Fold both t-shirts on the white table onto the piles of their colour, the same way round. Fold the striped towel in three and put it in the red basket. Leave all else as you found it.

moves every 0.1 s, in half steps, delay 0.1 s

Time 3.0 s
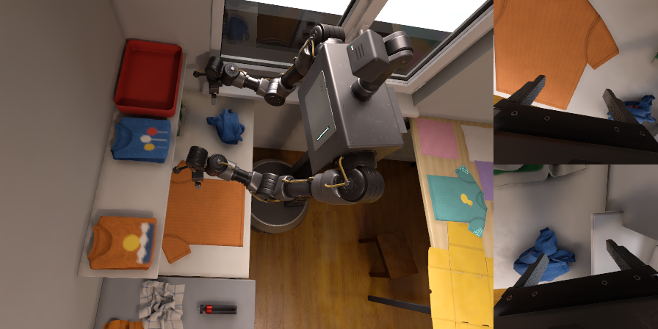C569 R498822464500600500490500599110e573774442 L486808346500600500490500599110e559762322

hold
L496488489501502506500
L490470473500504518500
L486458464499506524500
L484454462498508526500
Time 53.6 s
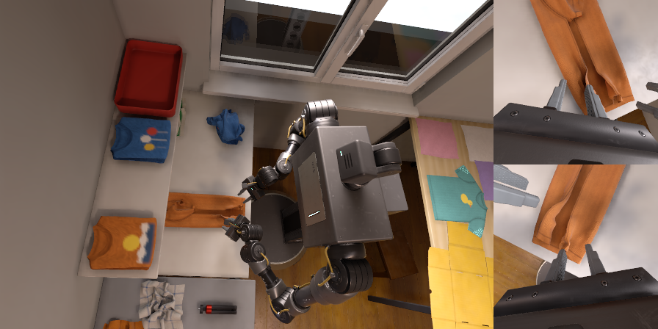C569 R540840328457586472445500584036e608793404 L524839297459587528557500582036e579791214

R502512502500506498500 L564520500
R500510502502506498500 L551516499
L529510498e487490487
R500502500
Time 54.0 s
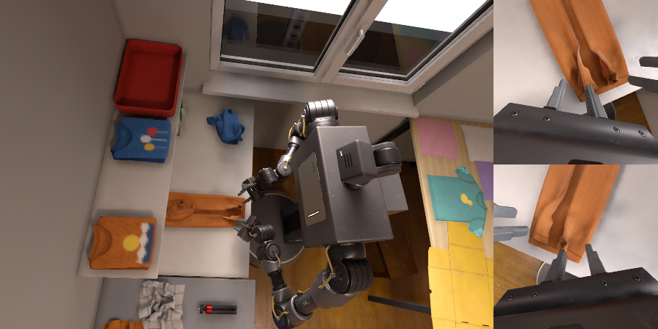C569 R540843328457587474449500586036e609794402 L536843297459587529557500582036e579789206

hold
hold
hold
hold
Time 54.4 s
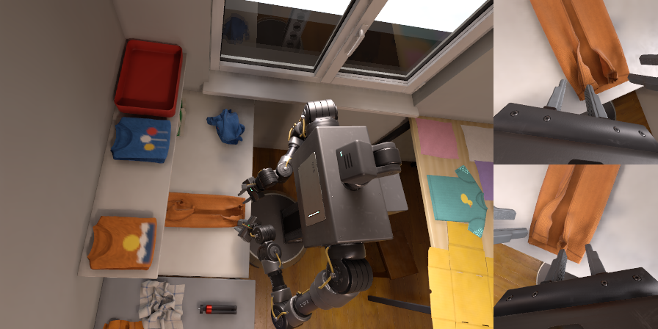C569 R540843328457587475449500586036e609794401 L536843296459587529557500582036e578788206

R500504500 L500504500
R500516500e497516505 L500516500e500516502
R500528500e497530503 L500528500e500532502
R500530500e500534502 L500530500e500536500
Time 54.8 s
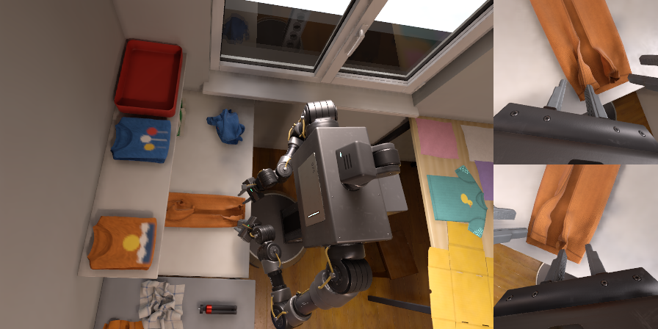C569 R540845328457587475449500586036e609795402 L537845296459587529557500582036e578789206

R500520500e502522500 L500520500e500522500
hold
hold
hold
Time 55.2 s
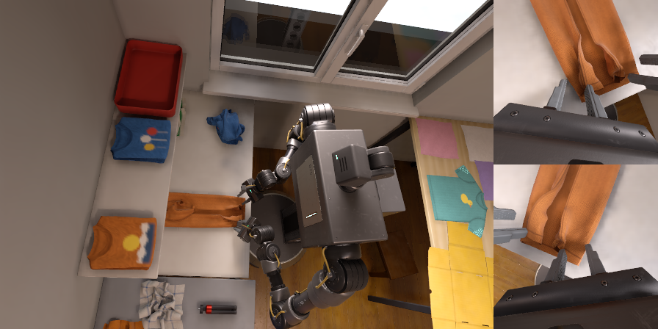C569 R540849328457587474449500586036e609800402 L537849296459587529557500582036e578794206

hold
R498502498498492502500 L503502507500508502500
R499502496497484503500 L507502514501516504500
R500504498495482505500 L510504519503520505500
R503504497495482505500 L510506521505520505500
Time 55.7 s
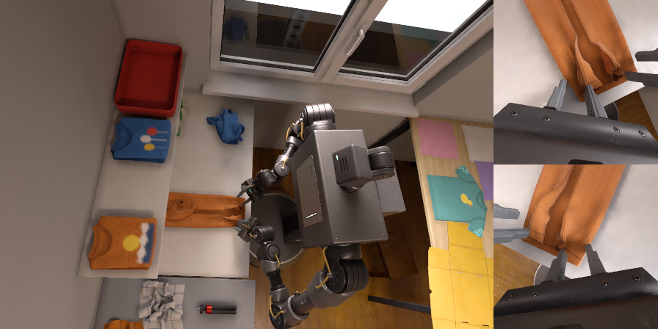C569 R540849328457586471444500583036e607799405 L537849298459586531562501579036e577794205

R503506497495480505500 L511506517505518503500
R501506496497480503500 L510506512505518503500
R500508498498488502500 L503508505503512503500
R500512498 L502512500
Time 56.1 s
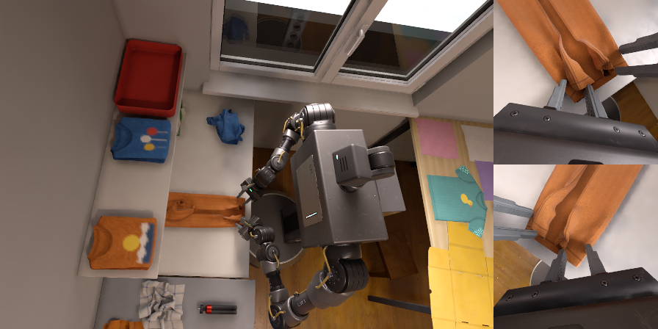C569 R540850327459583463433500574036e603797413 L539850302462583540572500569036e576793204

R502512500 L500512500
R502510500 L500510500
L500508500
R500506500
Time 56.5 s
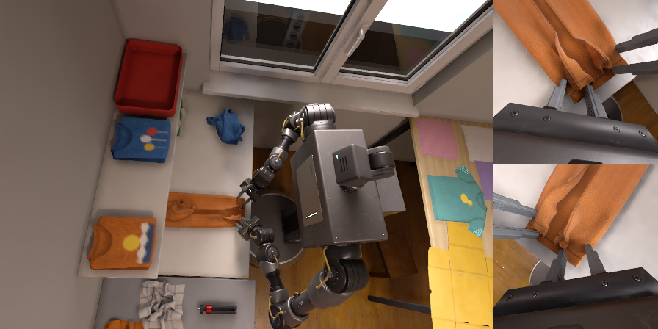C569 R540852327459583462432500573036e603796414 L539852302462583541574500568036e577793204

hold
hold
R500506500502500500490 L500506500498500500490
R500506500502500500490 L500506500498500500490
R502506500500500498490 L502506500
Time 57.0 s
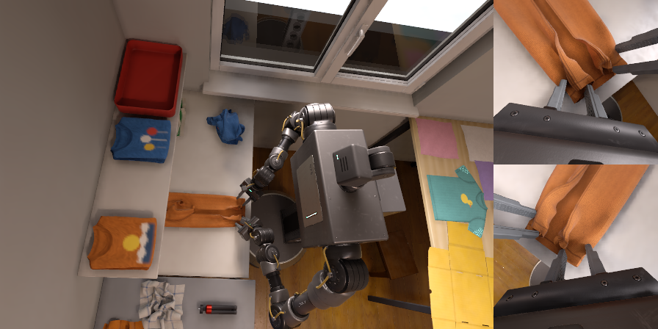C569 R540852327459583461432500573036e603796414 L539852302462583542574500568035e577793204

L500506498498498500497
R498506502502500500497
hold
hold
